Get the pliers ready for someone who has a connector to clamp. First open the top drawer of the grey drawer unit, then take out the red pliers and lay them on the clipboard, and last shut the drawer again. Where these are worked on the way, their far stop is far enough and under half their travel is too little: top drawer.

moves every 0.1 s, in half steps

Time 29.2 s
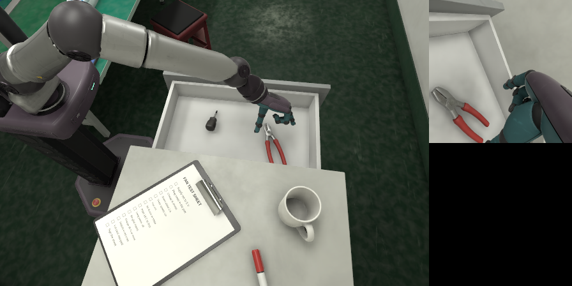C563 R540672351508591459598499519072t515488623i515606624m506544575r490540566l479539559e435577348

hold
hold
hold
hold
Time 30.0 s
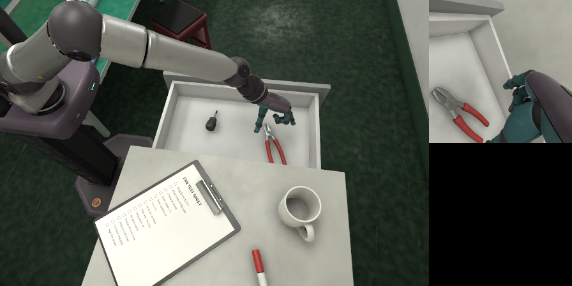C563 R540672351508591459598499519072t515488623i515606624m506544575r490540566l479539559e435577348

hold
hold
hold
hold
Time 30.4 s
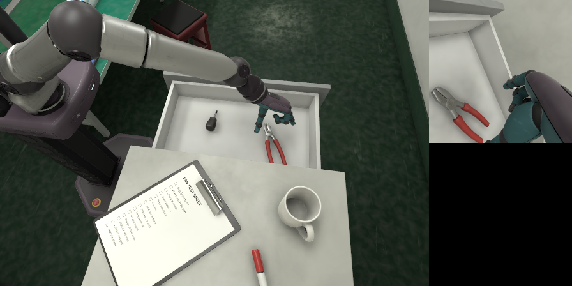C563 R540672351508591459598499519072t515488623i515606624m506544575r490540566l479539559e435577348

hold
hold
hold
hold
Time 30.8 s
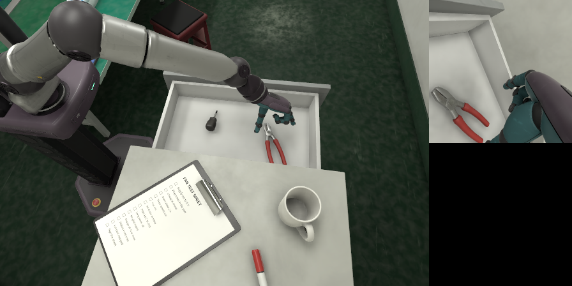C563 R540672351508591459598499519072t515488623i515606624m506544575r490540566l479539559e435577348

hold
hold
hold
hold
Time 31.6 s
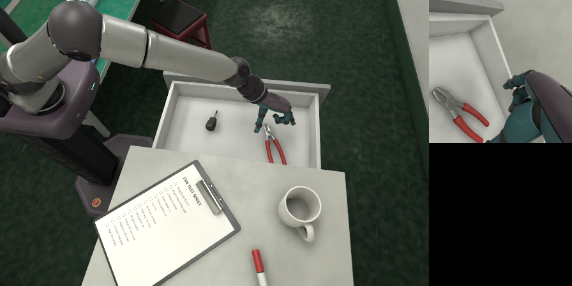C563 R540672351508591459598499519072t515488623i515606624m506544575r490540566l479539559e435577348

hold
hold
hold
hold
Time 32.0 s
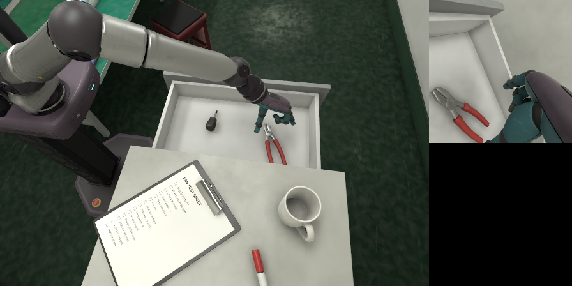C563 R540672351508591459598499519072t515488623i515606624m506544575r490540566l479539559e435577348

hold
hold
hold
hold
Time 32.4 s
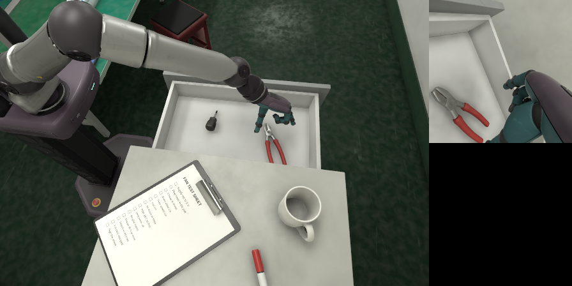C563 R540672351508591459598499519072t515488623i515606624m506544575r490540566l479539559e435577348

hold
R500524494t500504501i500492502
R501552488t500511501i500489502
R503584480500502500500t500512501
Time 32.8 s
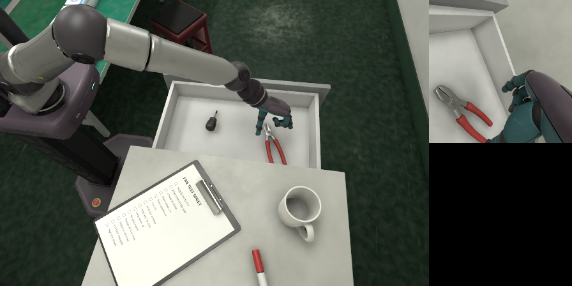C563 R540677350508591459598499518060t515495624i515597625m506544575r490540566l479539559e436578348

R503598476t500511500i500494500
R501594478t500504500i500496500
R501578482i500499500e525552511
R499558488t500507500i500493500m500500498r500501499e519540513
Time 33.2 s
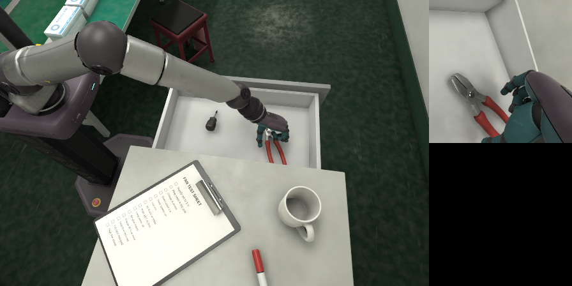C563 R541692347508591459598499518051t515502624i515592625m506544575r490540566l479539559e441588349

R498540494t500501500i499500500m500500499r500501500e513528513
R498522498t500506500i500495500
R498510500t500498500i500501500r500500501
hold
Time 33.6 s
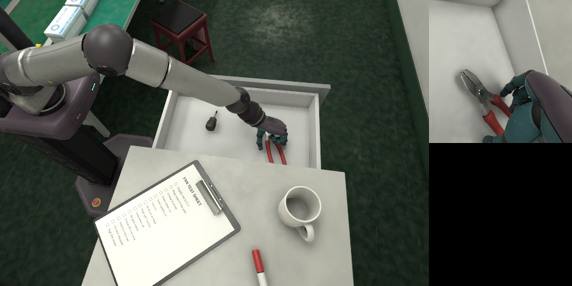C563 R541696346508591459598499518046t514505624i515589626m506544574r490540566l479539559e442591351

R498504498t501498500i500502500
Rt502498500
hold
R496502498t502504500i500496500
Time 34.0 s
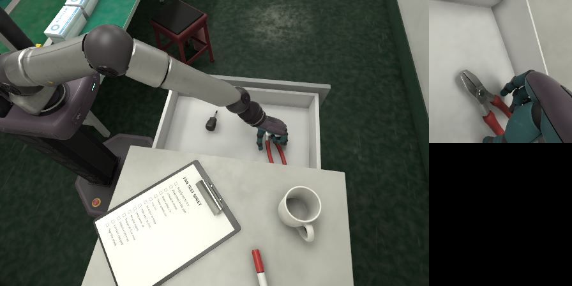C563 R541696347508591459598499518048t513504624i515590626m506544574r490540566l479539559e442591351

R496498498
Rt501505500
R498498498t501505500i500496500
Rt501505500i500496500
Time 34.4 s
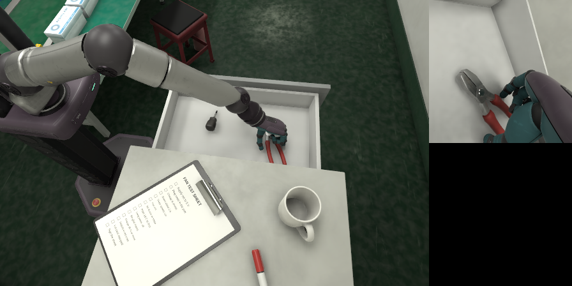C563 R541696346508591459598499518041t514508624i515585626m506544574r490540566l479539559e442591351

Rt501505500i500496500
Rt501505500i500496500
Rt501505500i500495500
Ri500495500
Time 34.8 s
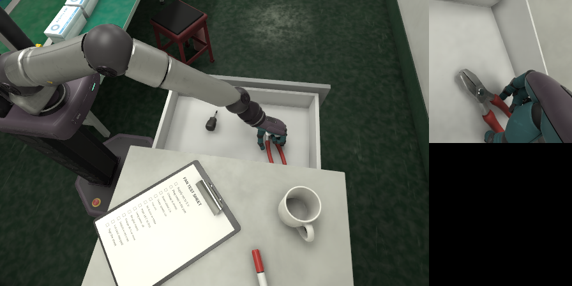C563 R541696346508591459598499518034t514512624i515580626m506544574r490540566l479539559e442591351

Rt501504500i500495500
Rt501504500i500499500
Rt501504500
Rt501504500
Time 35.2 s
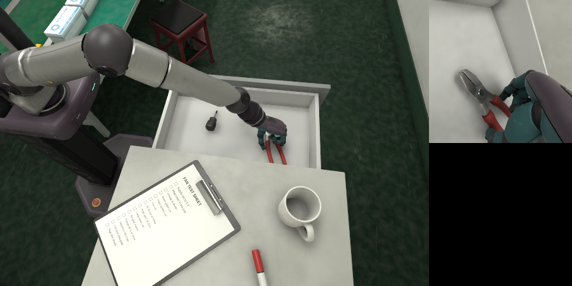C563 R541696346508591459598499518031t514516624i515579626m506544574r490540566l479539559e442591351

Rt501504500
Rt501504500
Rt501504500
Rt501504500
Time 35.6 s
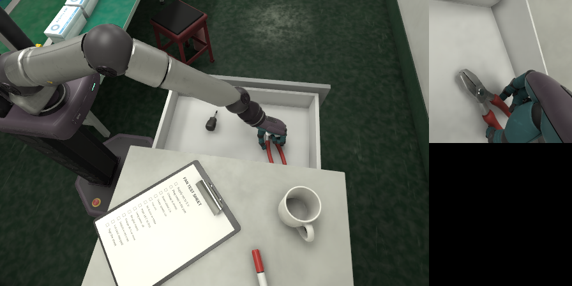C563 R541696346508591459598499518029t514517624i515580626m506544574r490540566l479539559e442591351

Rt501506499i501492499r500500499
Rt502513498i502485498m501500497r500500497l501501498
Rt502520496i502479496
Rm500500497r500500497l501500497
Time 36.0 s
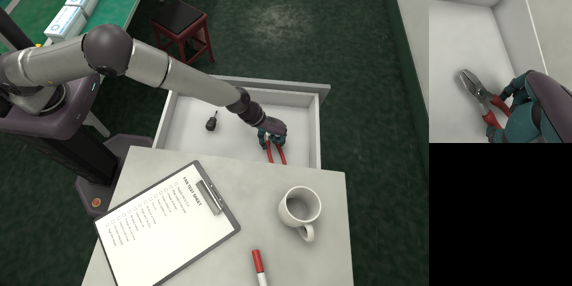C563 R541696346508591459598499518027t514519624i515577625m507544571r490540564l479540558e442591351

Rt502520496i502479496m500500497r500500497l500500498
Rm500500497r500500497l500500498
Rm500500497r500500497l500500498
Rm500500497r500500497l500501498
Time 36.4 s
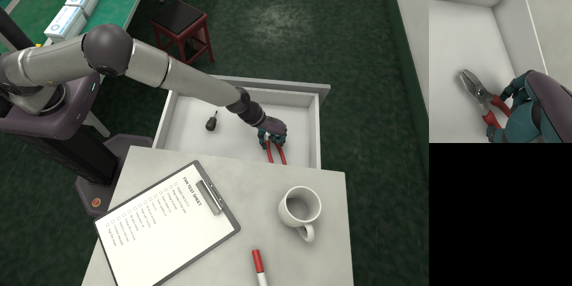C563 R541696346508591459598499518026t514519624i515577625m506544568r490540560l479540555e442591351

hold
Rt503521496m500500497r500501497l500501498
R498492498
R498482498
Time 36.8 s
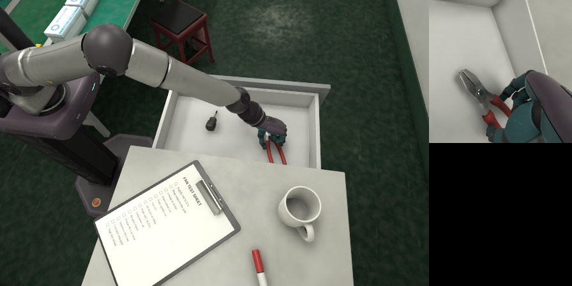C563 R541695346508591459598499518026t515519624i515577625m506544564r490541557l478541552e442590351

R498464498m500501498r499501499l500501498
R500444500
R498422500
R498402500t500520495r500501499
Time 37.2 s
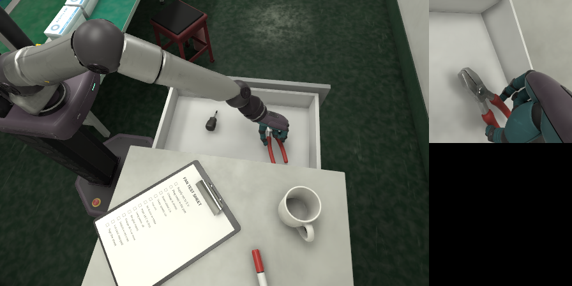C563 R541686346508591459598499518027t516519624i515577625m506545563r490542557l478542551e440586349

R498386498
R498380500
R498388498
R498408500e475464489
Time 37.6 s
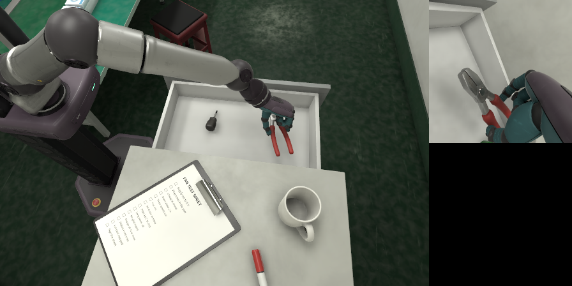C563 R541668346508591459598499518027t515519624i515577625m506545563r490542556l478542551e434578345

R498434500
R498462500
hold
hold
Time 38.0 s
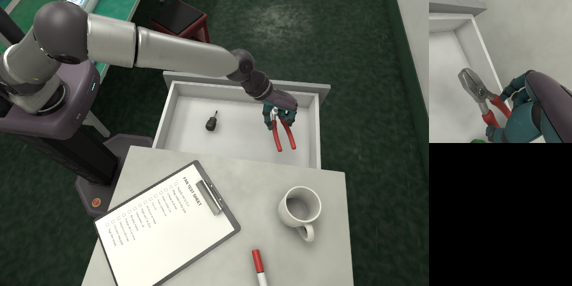C563 R541662346508591459598499518026t515519624i515577625m506545563r490542556l478542551e432574344

hold
hold
R485478489500504500500
R473456477500510500500
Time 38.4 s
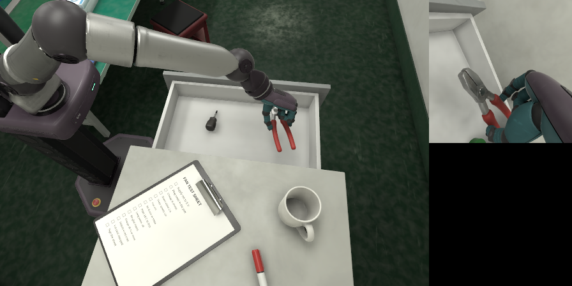C563 R540660345507591459599499517026t515519624i515577625m506545563r490542556l478542551e431574344

R454434460500518500500
R437426449500522500500
R422436432500526500500
R410450423500528500500
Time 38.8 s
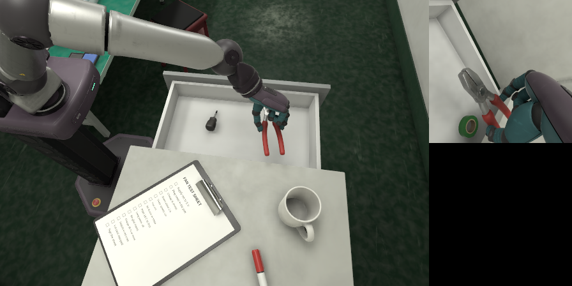C563 R530649336503591459600499504026t515519624i515577625m506545563r490542556l478542551e423564343

R401472415500530500500
R399486413500528500500e440450503
R397498409500528502500t500520496r500501500
R397500409500526502500
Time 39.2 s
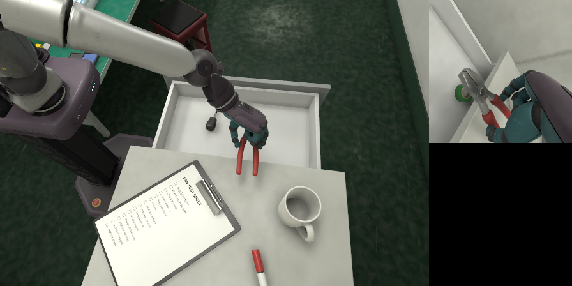C563 R513647322496591459599499488026t515519624i515577625m506545563r490543556l478542551e412555342

R397502409500528502500
R397502409500528500500
R397502411500528500500
R395502412500526500500
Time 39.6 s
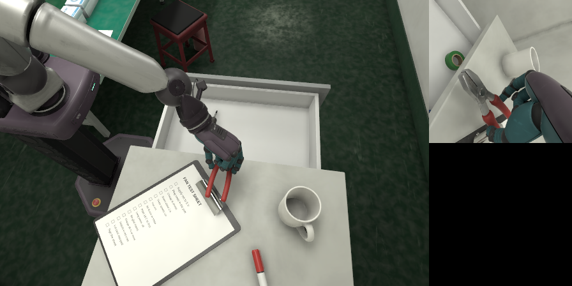C563 R496648306489591460596499472026t514519624i515577625m506545563r490543556l478542551e403549342

R395502412500526500500
R395502412500526502500
R397502409500528502500
R397502411498528500500
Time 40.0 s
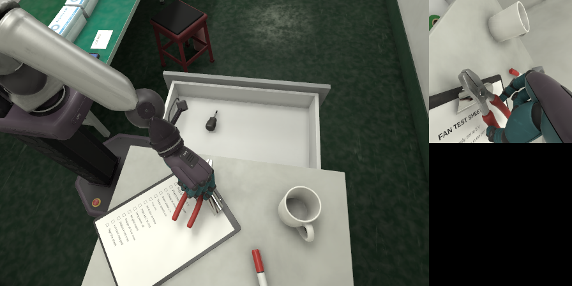C563 R479649291483591463591499458026t514519624i515577625m506545563r490543556l478542551e396546341

R397504411498526500500e474488501
R401508415500524500500e480492499
R410520423500522500500e490498493
R424534434500516500500
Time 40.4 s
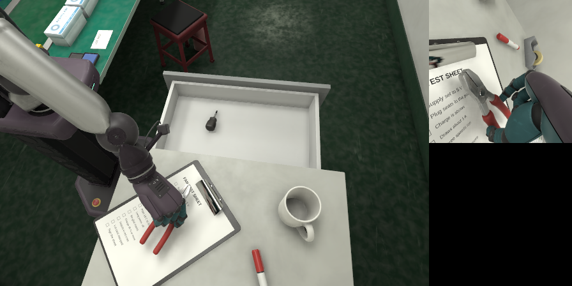C563 R463651277478591465584499446026t514519624i515577625m506545563r490543556l478542551e392544341

R443544455500510502500
R464546472
R481540487
R492530496
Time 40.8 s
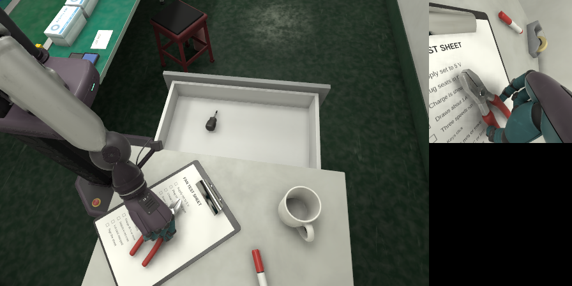C563 R457659272477591466582500443026t514519624i515577625m506545563r490543556l478542551e394546338

R496518500
hold
hold
hold
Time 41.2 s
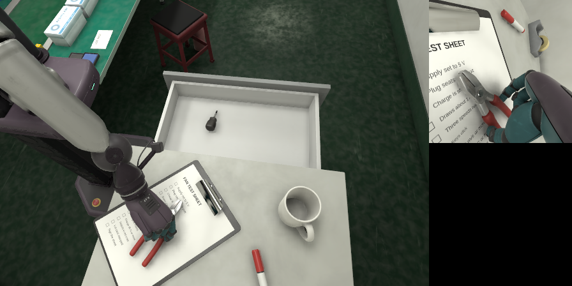C563 R457660272477591466582500443026t514519624i515577625m506545563r490543556l478542551e396547338

hold
Rt500510498i501490499
R496498500t501500500i500500501
R496486500t500498500i500502500
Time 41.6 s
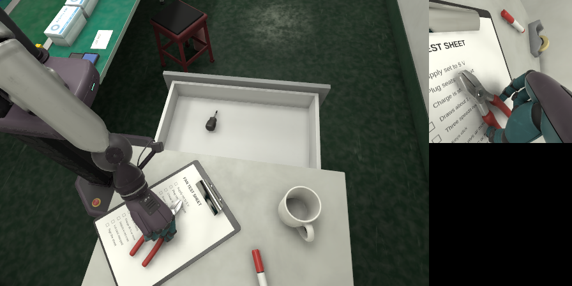C563 R457660272477591466582500443028t514518624i514578626m506545563r490543556l478542551e396547338

R496470500t500496500i500504500
R498446504t500490500i500508499m500499503r500499502l500499501
R501428514500500498500i500506500m500499507r500500504l501497503
R508424546498504492500t501494500i500503500m500498507r500499504l500499504
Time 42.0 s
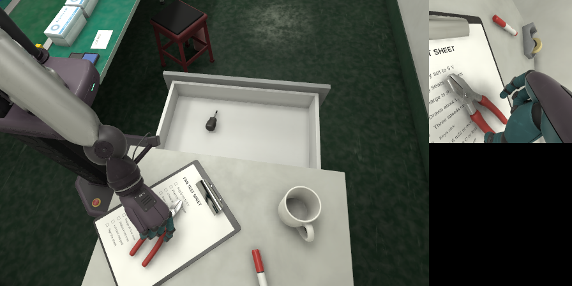C563 R457651273477591465582499443040t514509624i515585625m506544567r490543559l478540553e391544340

R514430579497508486500t501499500m500500506r500497504l500499503
R522454613497514482500m500500505r500497504l500500506
R525478631497518478500r500499504
R528498639495520474500r500501503
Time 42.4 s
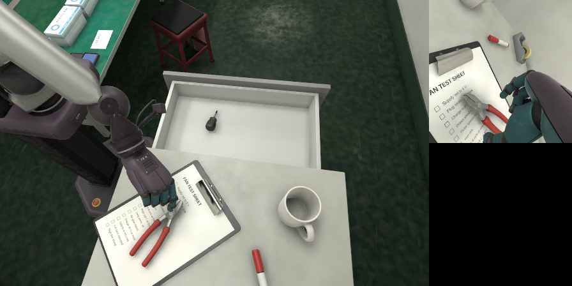C563 R461644291484592465577489437040t515509624i515585625m506543573r490540564l478539559e386539350

R528504641494520472500m500500501r500500502l501500501
R528506641494520472500r500500502
R528506641494520472500
R528508641494520472500
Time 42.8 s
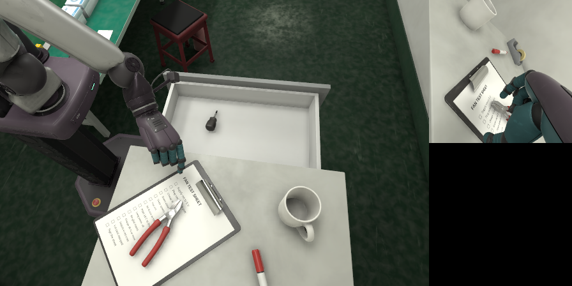C563 R466645315495593463566475429040t515509624i515585625m506543574r490540566l479539559e387539357

R528508643496520472500
R528508643496520472500
R528508643497520474500
R526510641495520474500
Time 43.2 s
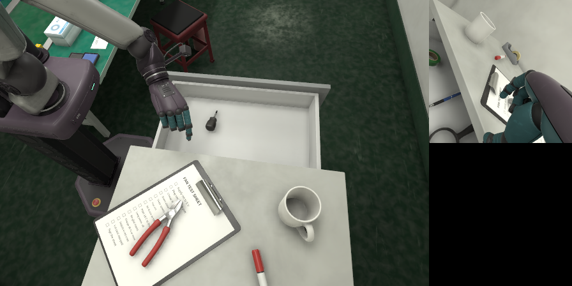C563 R471647339506592461553464423040t515509624i515585625m506543574r490540566l479539559e395541362

R526510641495520474500
R528510643494520472500
R528508643494520472500
R526510643494520472500
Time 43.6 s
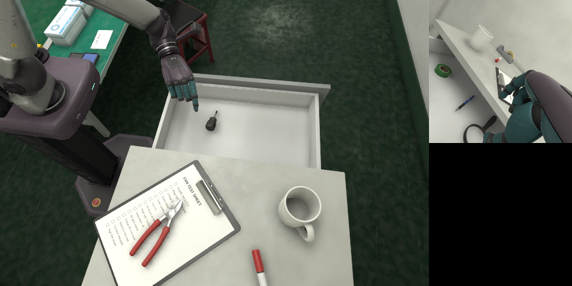C563 R477648363515589457537454419040t515509624i515585625m506543574r490540566l479539559e408547371

R526508641495520474500
R526510641497520474500
R528510641497520474500
R528510641496518472500
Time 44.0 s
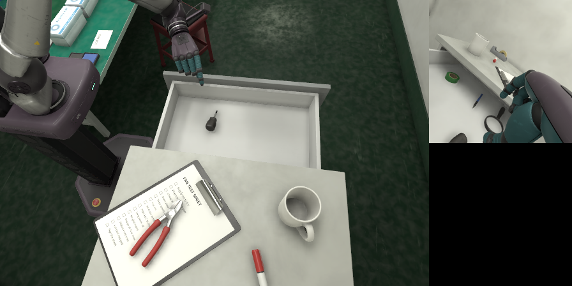C563 R482650387523585452520448417040t515509624i515585625m506543574r490540566l479539559e419557384

R528510641494518472500
R528512641494520472500e525584623
R528516639494520472500e504590642
R525530635495520474500e486604653
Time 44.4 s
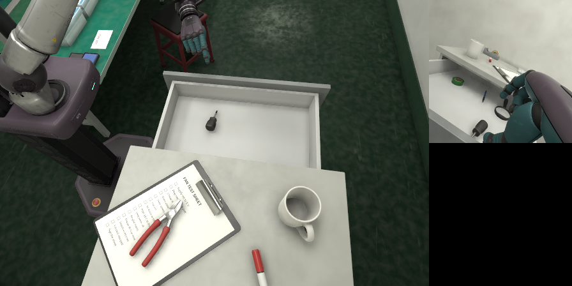C563 R487652410530579446501444417040t515509624i515585625m506543574r490540566l479539559e425571404

R523548627495516474500e480622647
R519580599497512478500e490632617
R514606567497508484500
R506622528499504490500
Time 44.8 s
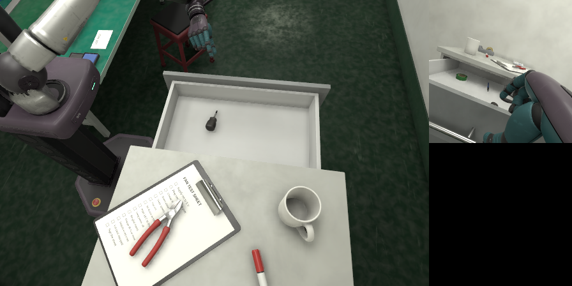C563 R490666426534574442488442419040t515509624i515585625m506543574r490540566l479539559e423592424

R500624504
R496606492
R495582490
R498548492
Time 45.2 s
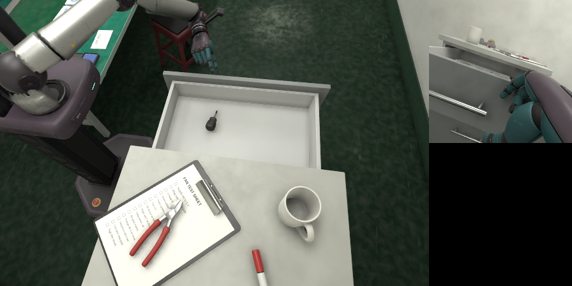C563 R490683426535573442487442419040t515509624i515585625m506543574r490540566l479539559e426606427

R498524496
hold
hold
hold
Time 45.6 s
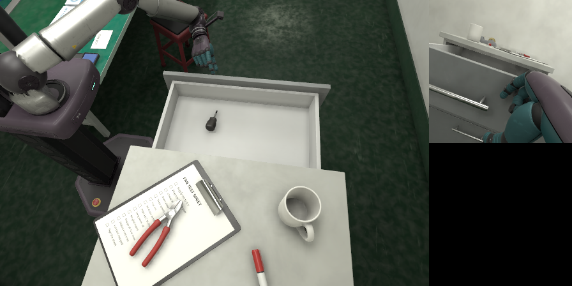C563 R490685425535574442487443419040t515509624i515585625m506543574r490540566l479539559e426609427

R495496480
R492496462
R489496447
R487496439e505462484
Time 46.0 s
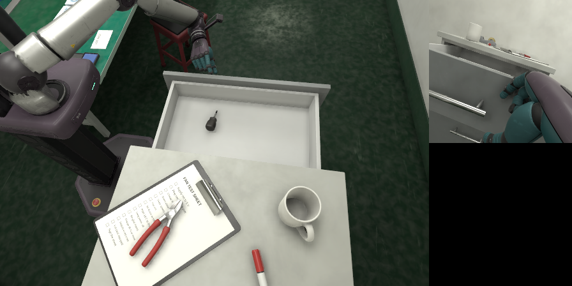C563 R489685420536574442488443419040t515509624i515585625m506543574r490540566l479539559e427605425

R486496427
R483498413
R480500389i500506500
R477502371i499510500
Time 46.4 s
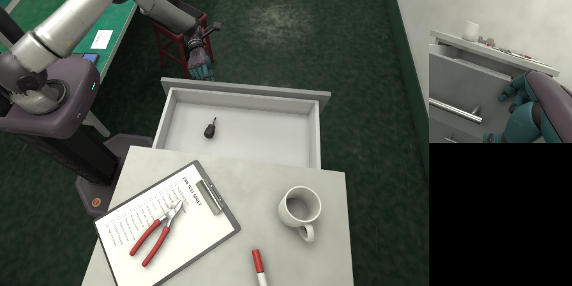C563 R487684406536573442488442419036t515509624i516577625m506543574r490540566l479539559e428597421

R475500363i499511500
R474500359i499512500e509450453
R474498359i499512500
R474498359500502500500i499512500
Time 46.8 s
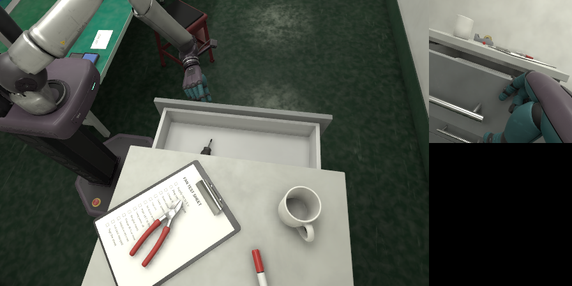C563 R484685383536574443488443419037t515509625i515580626m506543574r490540566l479539559e430588413

R474498359i500512499
R474496359i500513499
R474496359
R474496361i500512499
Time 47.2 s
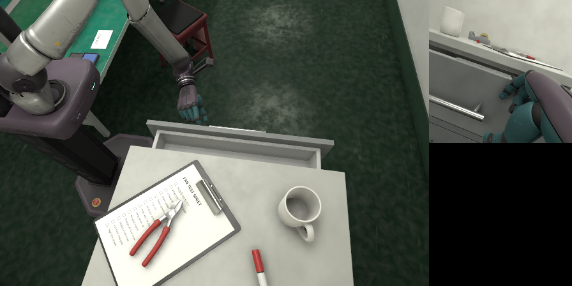C563 R480685361536574443488443419039t515509624i515583625m506543574r490540566l479539559e432582405

R475498371i500512499e510484459
R478498383e510490465
R481498405
R484496423
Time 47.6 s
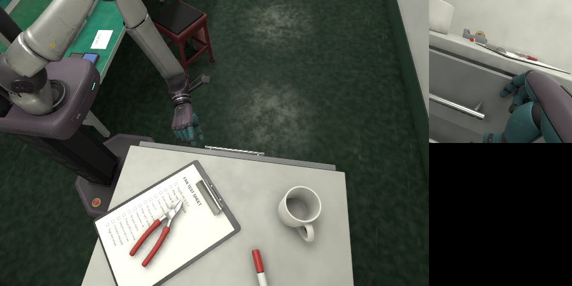C563 R477685343535574443487443419041t515509624i515588625m506543574r490540566l479539559e433580398

R487496441
R489498451i499506499
R492498456
R492498460i499505500
